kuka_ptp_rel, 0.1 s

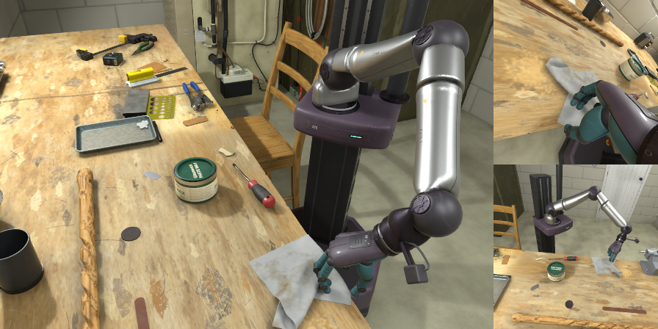R joints -46 63 -35 66 -6 68 108, 615 168 822, 0 0 -100, 18 -98 0, 36, tips 15 21 125, 24 73 125, 6 73 125, -10 41 66, -21 39 59. Torso joints 621. Camera 1119 196 1439, -74 -34 -57, -42 91 1

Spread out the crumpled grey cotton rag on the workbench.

PTP_REL {A1 -0.06, A2 -1.04, A3 -0.25, A4 0.13, A5 -0.22, A6 0.70, A7 -0.54}
GRIP(36.6)
